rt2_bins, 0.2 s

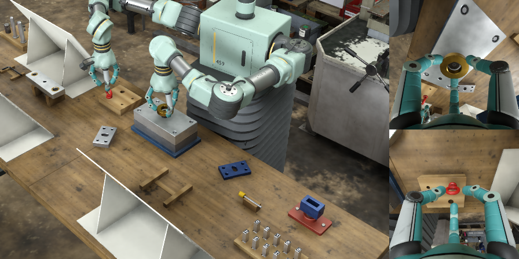R 329 -404 92, 0 0 -100, -64 -77 0, 38, tips 0 -27 147, 23 13 147, -24 14 146. L 355 -106 123, 0 0 -100, 57 82 0, 51, tips 0 34 146, 29 -16 146, -30 -16 146. Camera 1532 830 1243, -64 -44 -63, -57 82 1

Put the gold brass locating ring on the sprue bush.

0 128 128 128 128 128 128 186 128 128 128 128 128 128 128 128 128 128 128 127 128 127 128 190 128 128 128 128 128 128 128 128 128
